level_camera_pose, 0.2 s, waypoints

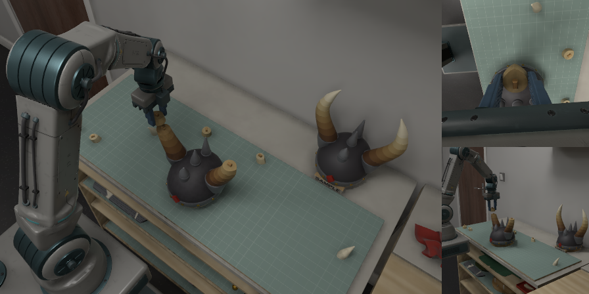R -163 799 703, 0 100 0, 58 0 81, 38. Base. Camera 1042, 1 80 60, 100 -2 0
R459700426500600500558500581038 B500500500

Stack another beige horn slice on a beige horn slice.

R461700425500600500559500581027
